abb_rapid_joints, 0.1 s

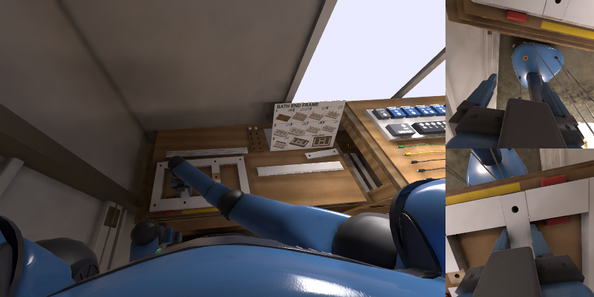R joints -47 33 49 11 -91 -135, 391 174 847, -26 1 -97, -1 100 1, 44. L joints 3 -44 141 0 -97 -2, 174 220 924, 0 0 -100, 0 -100 0, 94. Torso joints 768. Base. Head -4 56. Camera 100 -5 1682, 56 -4 -83, -7 -100 0
T_ROB_R: MoveAbsJ [-46.5,32.8,48.5,11.0,-91.4,-135.1], vmax, fine, tool0;
T_ROB_R: g_MoveTo 44.5;
T_ROB_L: MoveAbsJ [2.7,-44.1,141.1,0.1,-96.9,-2.5], vmax, fine, tool0;
T_ROB_L: g_MoveTo 94.0;
Set_torso [767.9];
Set_base [0.0,0.0,0.0];
Set_head [-4.2,56.0];

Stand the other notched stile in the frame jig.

T_ROB_R: MoveAbsJ [-46.7,33.2,47.3,10.7,-90.9,-135.5], vmax, fine, tool0;
T_ROB_R: g_MoveTo 58.4;
T_ROB_L: MoveAbsJ [2.8,-44.0,141.1,0.1,-97.1,-2.6], vmax, fine, tool0;
Set_base [-0.1,0.2,0.0];
